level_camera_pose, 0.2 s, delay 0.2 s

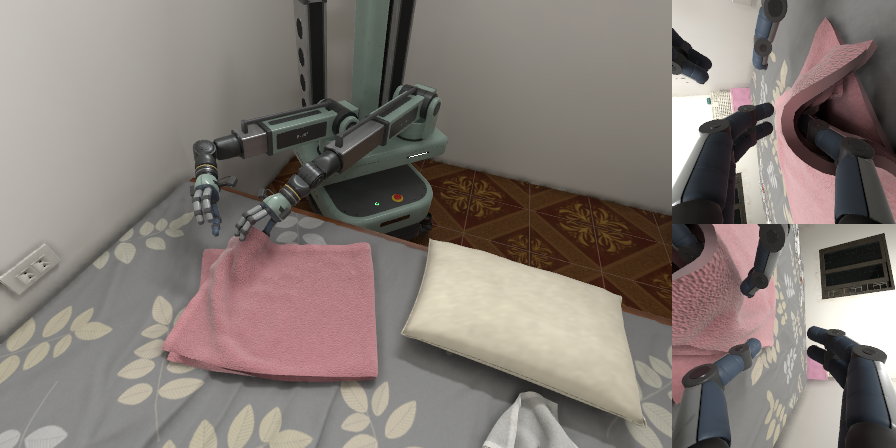R -316 630 591, 25 24 -94, -6 -96 -26, 50, tips 0 -34 146, 12 33 147, -12 33 146. L -233 677 589, -69 35 -64, 26 94 24, 25, tips 0 23 146, 12 -19 147, -12 -20 147. Camera 775, 1 73 69, 100 -1 0
R421658398525524406494404474050t500500500i500500500m500500500 L442669397431535436526594524025t500500500i500500500m500500500

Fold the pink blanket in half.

R418661399519537409485409460050 L442670398431533436525594522008t500491500i500509500m500509500
